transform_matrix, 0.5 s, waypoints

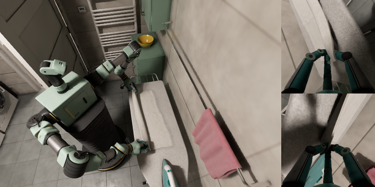R 557 104 942, 40 63 -67, 48 48 74, 0, tips 0 -6 148, 0 9 146, -9 4 148. L 190 466 943, 71 -3 -70, -58 -59 -56, 0, tips 0 8 147, 5 -7 147, -6 -6 148. Camera 746 -144 2005, -38 47 -80, 81 58 -4
right matrix: -0.782 0.475 0.403 0.557 0.614 0.481 0.625 0.104 0.103 0.737 -0.668 0.942; gripper: 0.000; thumb: 0.000 -0.006 0.148; index: 0.000 0.009 0.146; middle: -0.009 0.004 0.148
left matrix: 0.391 -0.580 0.714 0.190 -0.808 -0.588 -0.034 0.466 0.440 -0.564 -0.699 0.943; gripper: 0.000; thumb: 0.000 0.008 0.147; index: 0.005 -0.007 0.147; middle: -0.006 -0.006 0.148

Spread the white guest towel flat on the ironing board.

right matrix: -0.781 0.487 0.392 0.538 0.616 0.491 0.616 0.083 0.107 0.722 -0.683 0.919; gripper: 0.039; thumb: 0.000 0.023 0.128; index: -0.026 -0.015 0.118; middle: 0.027 -0.015 0.117
left matrix: 0.387 -0.580 0.717 0.170 -0.811 -0.584 -0.035 0.446 0.439 -0.567 -0.697 0.920; gripper: 0.040; thumb: 0.000 -0.021 0.127; index: -0.026 0.015 0.118; middle: 0.028 0.016 0.117
